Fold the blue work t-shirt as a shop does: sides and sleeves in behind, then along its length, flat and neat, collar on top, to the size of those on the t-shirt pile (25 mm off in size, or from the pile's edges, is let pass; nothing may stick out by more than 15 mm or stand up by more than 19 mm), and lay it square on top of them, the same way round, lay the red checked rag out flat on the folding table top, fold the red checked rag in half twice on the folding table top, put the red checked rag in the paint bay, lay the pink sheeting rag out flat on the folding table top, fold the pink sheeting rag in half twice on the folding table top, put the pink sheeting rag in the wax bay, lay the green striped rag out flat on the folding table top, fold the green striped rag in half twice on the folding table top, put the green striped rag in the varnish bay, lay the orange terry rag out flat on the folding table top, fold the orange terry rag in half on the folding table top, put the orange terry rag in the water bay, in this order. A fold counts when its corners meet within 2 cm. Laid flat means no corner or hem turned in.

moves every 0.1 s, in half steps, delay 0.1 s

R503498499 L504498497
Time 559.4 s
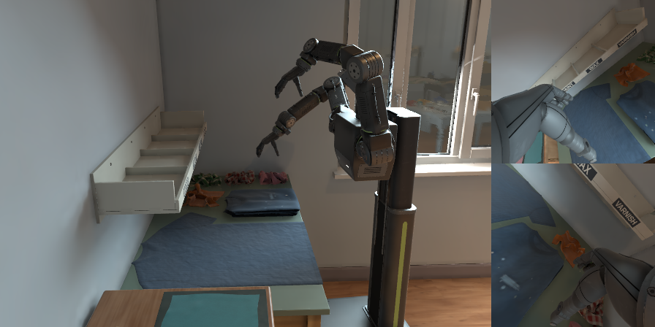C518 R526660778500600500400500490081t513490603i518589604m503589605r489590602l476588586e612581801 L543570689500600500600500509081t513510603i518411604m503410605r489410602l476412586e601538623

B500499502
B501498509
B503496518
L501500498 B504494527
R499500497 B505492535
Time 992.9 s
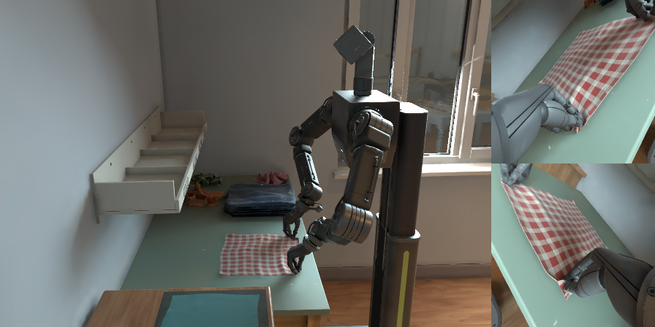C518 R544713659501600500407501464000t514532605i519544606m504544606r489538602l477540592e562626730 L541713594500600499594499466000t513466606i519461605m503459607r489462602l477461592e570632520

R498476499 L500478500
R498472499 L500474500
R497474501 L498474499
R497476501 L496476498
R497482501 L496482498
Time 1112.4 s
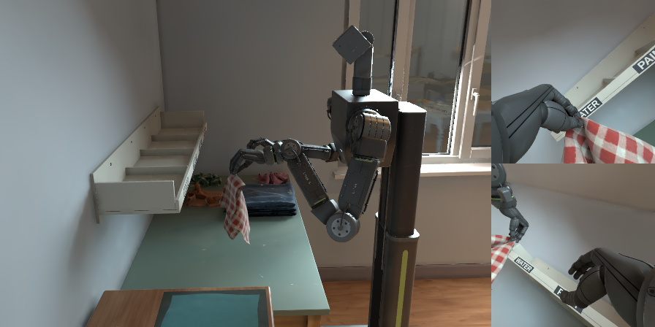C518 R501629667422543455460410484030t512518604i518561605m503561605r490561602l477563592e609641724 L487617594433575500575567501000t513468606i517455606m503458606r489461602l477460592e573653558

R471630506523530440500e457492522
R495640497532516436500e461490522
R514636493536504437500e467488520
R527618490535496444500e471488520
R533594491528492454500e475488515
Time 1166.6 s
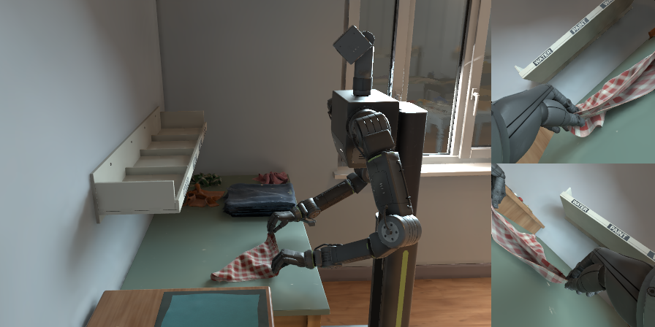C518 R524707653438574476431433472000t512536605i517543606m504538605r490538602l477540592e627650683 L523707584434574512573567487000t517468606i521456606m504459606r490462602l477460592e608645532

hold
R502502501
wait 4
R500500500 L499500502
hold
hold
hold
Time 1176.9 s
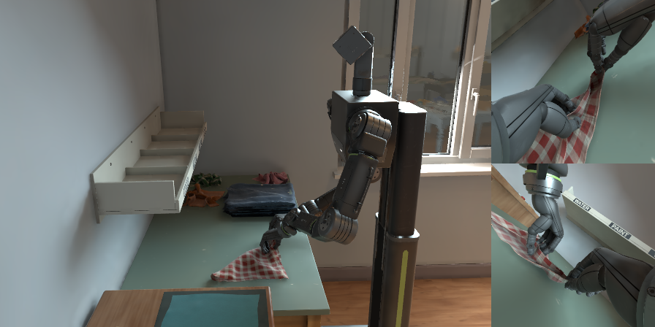C518 R524709654438575476431434472000t512536605i517543606m504538605r490538602l477540592e627651683 L519712628488599506586513450001t514464601i518452604m503450604r489452602l477450591e567647545

L502500501r500502500l500502500
Lt500496499i500504499
Lm500501500r500502500l500502500
Li500504499m500501500
Lt501495499
L500498500t500497499
L496498498502496501500t500503501i500499500m500497501r500496500l500496501
L493496497501492503500t499510502i500495500m500494501r500492500l499493501
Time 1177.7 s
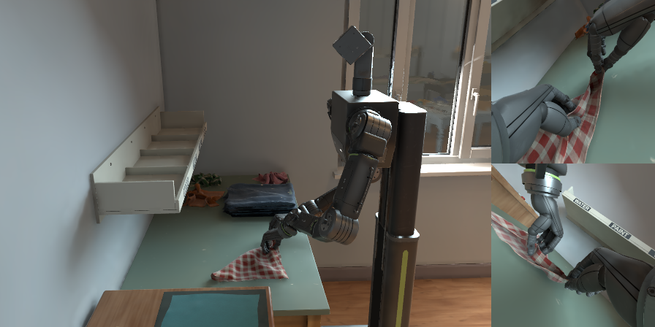C518 R524709654438575476431434472000t512536605i517543606m504538605r490538602l477540592e627651683 L519712628488599507586514451001t513465602i518452605m503451605r489453602l476451592e567647545

L489496495502486505500t499512503i500493501m500493501l501493500
L489494490503480508500r500494500l500494500
L491494482504474511500t500505501l501496500
L498496475506474511500
L499496469505476513500
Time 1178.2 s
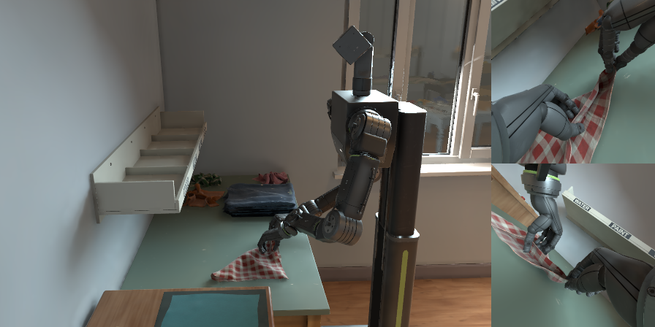C518 R524709654438575476431434472000t512536605i517543606m504538605r490538602l477540592e627651683 L517712625482598507591519464018t513476605i518445606m503445605r489446602l477444592e571649546

L503498466505480513500
L504500464504484511500
L504500464502484510500e523498484
L504500464502484510500
L505500465502484510500
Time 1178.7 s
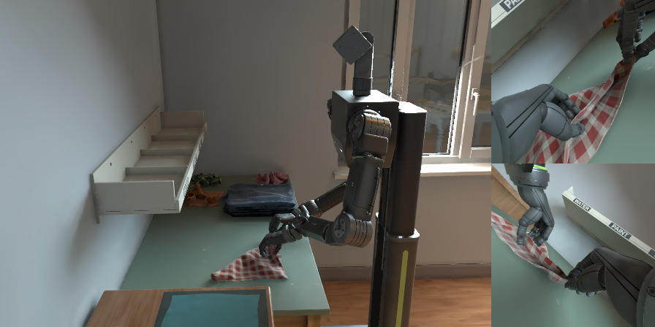C518 R524709654438575476431434472000t512536605i517543606m504538605r490538602l477540592e627650683 L517711618474596507593527476018t513476605i518445606m503445605r489445602l477443592e577650543

L506500463501484507500
L506500463501484507500
L505498465501486507500
L507500466501488507500
L507500466499490506500
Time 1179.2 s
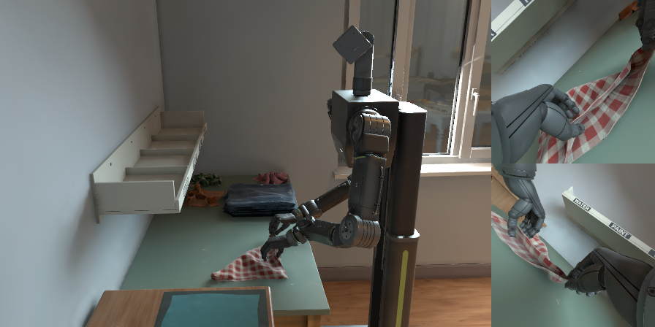C518 R524709654438575476431434472000t512536605i517543606m504538605r490538602l477540592e627650683 L518711611468595505594532486018t513476605i518445606m503445605r489445602l477443592e582649541

L507500466499490506500
L507500466500492504500
L507500466500494504500
L507500466500496504500
L509498467500496504500e507488477
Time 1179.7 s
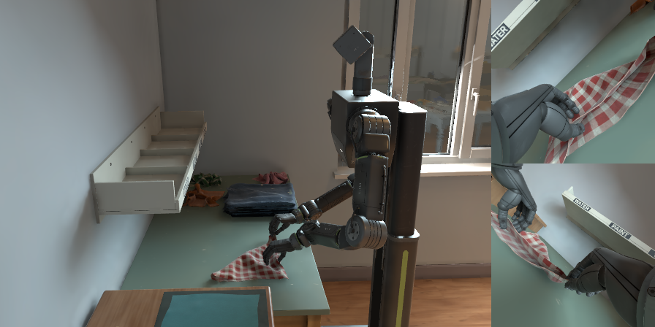C518 R524709654438575476431434472000t512536605i517543606m504538605r490538602l477540592e627650683 L519711603465594503593535491018t513476605i518445606m503445605r489445602l477443592e586648537

L508496468
L507496466501498503500
L507500466
L506502463
L507500466
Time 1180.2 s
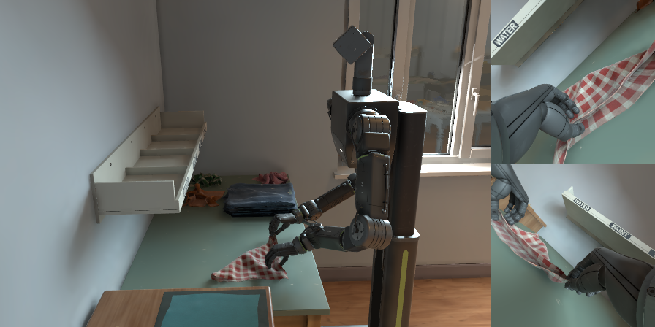C518 R524709654438575476431434472000t512536605i517543606m504538605r490538602l477540592e627650683 L521711596463593503593537493018t513476605i518445606m503445605r489445602l477443592e587645532

L507498466
L507500466
L504500467
L503500470
L503500475
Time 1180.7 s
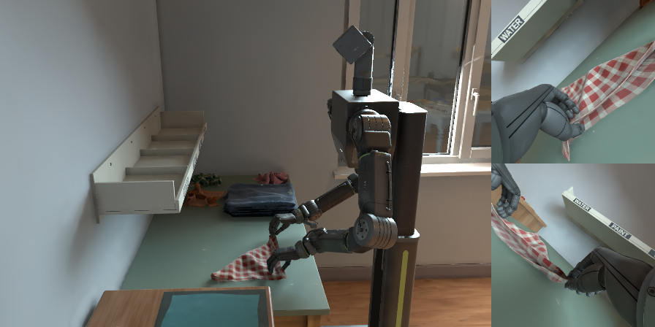C518 R524709654438575476431434472000t512536605i517543606m504538605r490538602l477540592e627650683 L522711589463593503593537493018t513476605i518445606m503445605r489445602l477443592e589642527

L502500481
hold
L503500495
hold
hold
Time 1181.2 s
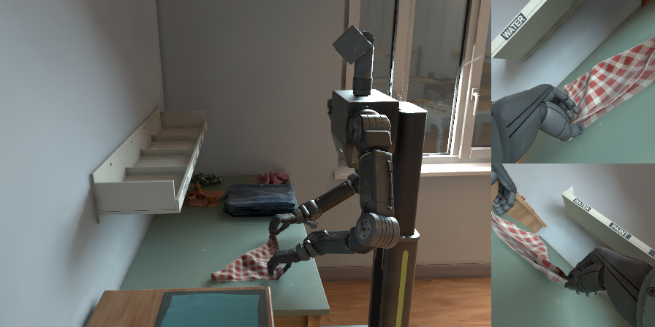C518 R524709654438575476431434472000t512536605i517543606m504538605r490538602l477540592e627650683 L522711586463593503593537493018t513476605i518445606m503445605r489445602l477443592e589641525

hold
L501500498t500494500i500506500m500505500r500505500l500505500
L501498494
L500498491499498502500i500506500m500505500r500505500l500506500
L502498490t500495500i500507500m500505500r500505500l500506500
L502500490t500495500i500506500m500505500r500505500l500506500
L504500491t500495500i500507499m500505500r500505500l500506500
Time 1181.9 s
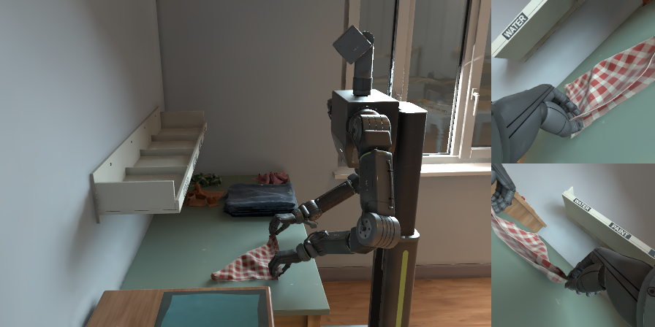C518 R524709654438575476431434472000t512536605i517543606m504538605r490538602l477540592e627650683 L522711585463593502592538493002t513468605i518454606m503453606r489453602l477452592e590640525

L508500493t500495500i500507498m500506500r500506500l500506499
L509500495t500493500i499507498m500506500r500506500l500506499
L508500497t500494499m500507499r500506500
Lt500491498i499504499m501504498
Lt501483495i499509497m501507497
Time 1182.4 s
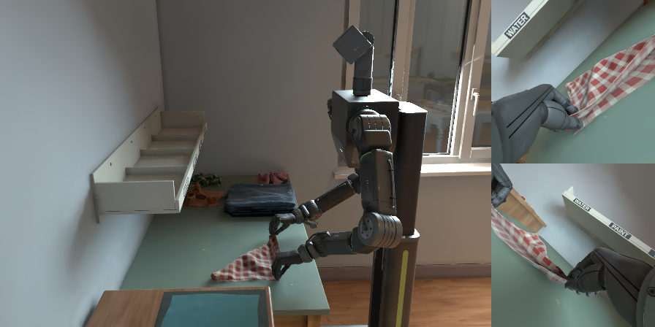C518 R524709653438575476431434472000t512536605i517543606m504538605r490538602l477540592e627650683 L524711584462593502592538494000t512469606i518457606m503457607r489461603l477460591e591640524

Lt502478493i499511495m501508496
Lt502477492i498512495
hold
hold
hold
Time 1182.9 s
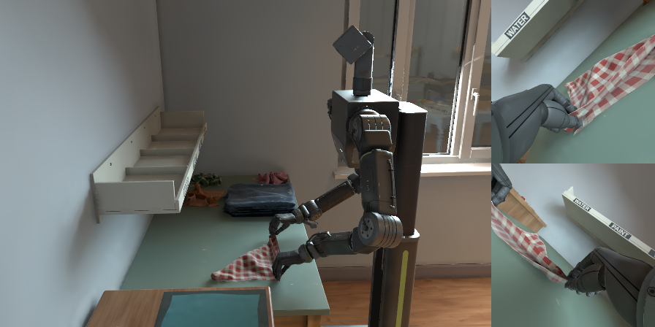C518 R524709653438575476431434472000t512536605i517543606m504538605r490538602l477540592e627650683 L524711584462593502592538493000t511467606i516455606m502457607r489462602l477460591e591640524

hold
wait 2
R497494501 L499492502501500503500
R496488500 L496486500501502507500
R489478499497500501500 L492474498501504512500e496490489
R485470500 L490464498501506516500e496488485
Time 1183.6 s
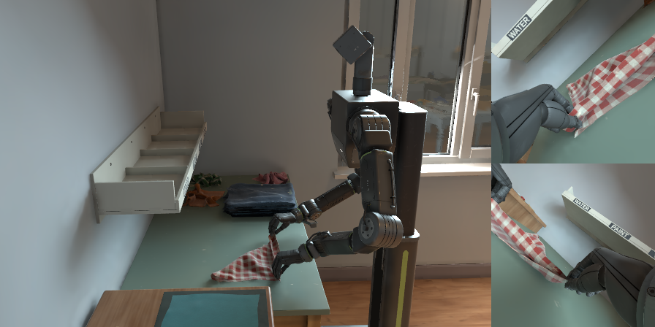C518 R523707653438575476431434472000t512536605i517543606m504538605r490538602l477540592e627650684 L523709584460591503591540493000t511467606i515455606m502457607r489462602l477460591e591639523

R478460499 L483450499503506521500e495484482
R473450501 L478442499502506523500
R469444501 L472438498504506524500
R468444503 L470440499502506523500
R471448502 L470446499501506521500
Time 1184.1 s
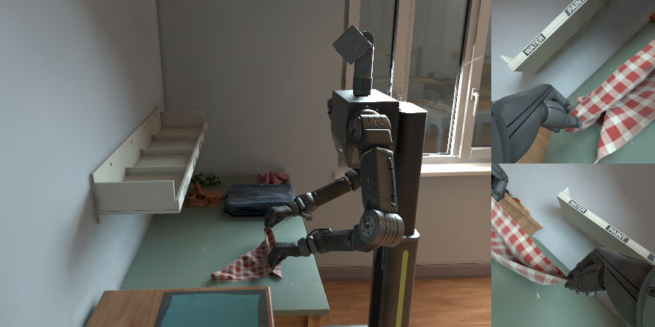C518 R517696653438574475431433472000t512536605i517543606m504538605r490538602l477540592e625650690 L517697583445583507583555490000t511467606i515455606m502457607r489462602l477460591e590636519

R474454503 L471452500501504516500
R479464501 L476462500501502512500
R484472501 L482472500503502508500
R491484500 L491482500
L496490500501500503500
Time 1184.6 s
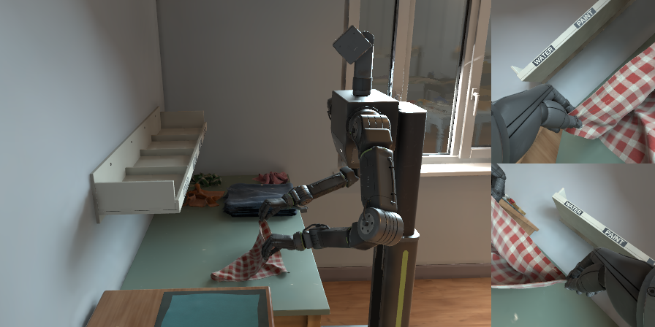C518 R513690653438574475431433472000t512536605i517543606m504538605r490538602l477540592e622650696 L513690583440579509579561489000t511467606i515455606m502457607r489462602l477460591e589634518

hold
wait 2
R497492501 L497492501499500502500
R491484500499500502500 L493484501500502504500
R484470501 L485470500501502507500
R477458502498500504500 L477458498502502510500
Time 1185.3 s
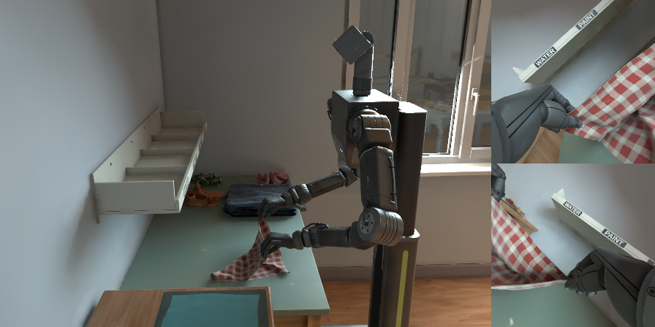C518 R512688653438574475431433472000t512536605i517543606m504538605r490538602l477540592e620650698 L511688583438578509577562489000t511467606i515455606m502457607r489462602l477460591e588634517

R468444503500500504500 L468444498502502510500
R463436505500500504500 L464436501501504512500
R458430505499500506500 L460428501501504512500e476480485
R456428504 L457426502501502512500e474480486
R456428504498498504500 L456426499502502510500
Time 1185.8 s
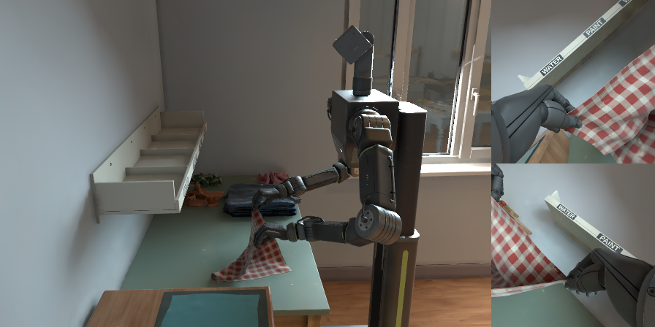C518 R505677654436572475433431473000t512536605i517543606m504538605r490538602l477540592e612650706 L504676583433574511573568488000t511467606i515455606m502457607r489462602l477460591e585630515

R456428504498498504500 L454426499501502507500
R454430503 L452426500
R454428503 L451426501500500504500
R453428502499500502500 L450426503
R452426504 L450428503
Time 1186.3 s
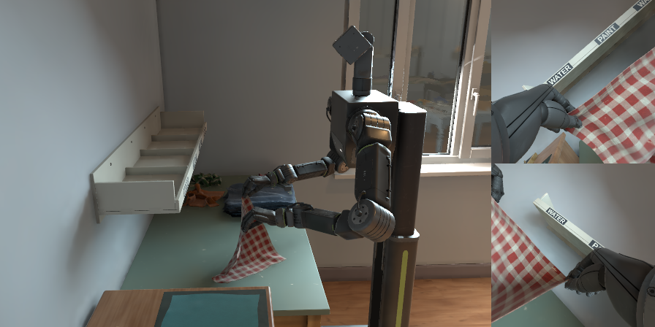C518 R495662654435571474435429473000t512536605i517543606m504538605r490538602l477540592e598648716 L494661583430571512570571488000t511467606i515455606m502457607r489462602l477460591e579626513

R450426503 L448428502501500503500
R450428503499500502500e422476530 L448428502e459478498
R449428500e422474525 L449430500
R448430502499500502500e424472522 L450430499
R446428501498500504500e424472515 L450432499501500503500
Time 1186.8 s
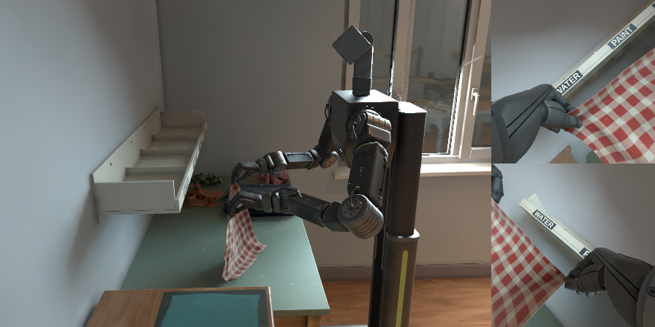C518 R484648654434570473435429473000t512536605i517543606m504538605r490538602l477540592e582643722 L483647583430570512569571488000t511467606i515455606m502457607r489462602l477460591e571622512

R446430501 L447430500
R446432501498500504500 L446432501500500504500
R446434501498500504500 L446434501500500504500
R450440503 L451440501500500504500
R456448504500500504500 L456448499500500504500
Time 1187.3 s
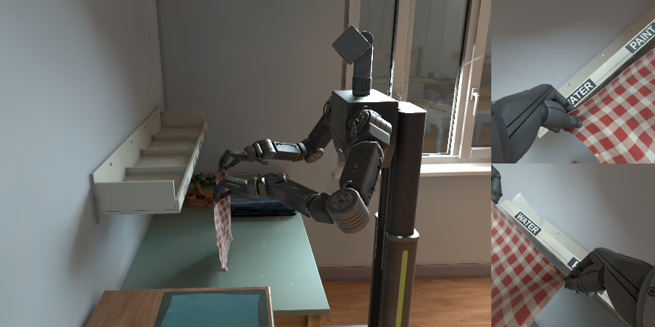C518 R472634654433569473436427474000t512536605i517543606m504538605r490538602l477540592e568637723 L471633583428569512568573488000t511467606i515455606m502457607r489462602l477460591e563619514

R468460503500500504500 L467460500500500504500
R478470501 L478470501
L489482499501500503500
R497490501499500502500 L496490500
hold
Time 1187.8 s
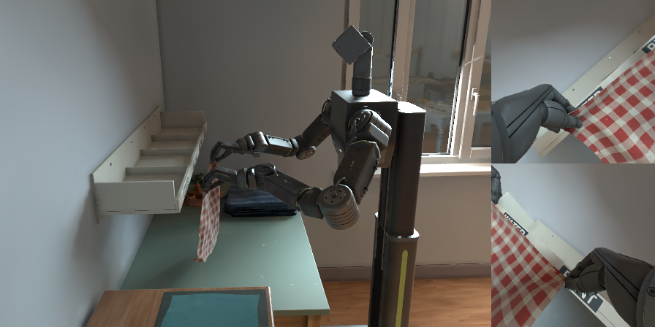C518 R466627654432568473438426474000t512536605i517543606m504538605r490538602l477540592e563635723 L465627583427567513566574488000t511467606i515455606m502457607r489462602l477460591e560617515

hold
R502498501
hold
hold
hold
